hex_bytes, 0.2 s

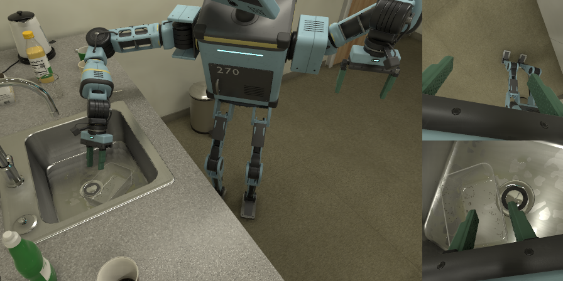R -427 846 773, -11 83 -54, -90 15 41, 44. L 420 485 726, 0 100 0, -97 0 24, 110. Camera 965, 0 68 73, 100 0 0

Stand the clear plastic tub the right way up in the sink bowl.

88D78E5FA83481A7FC654800801800800800800000
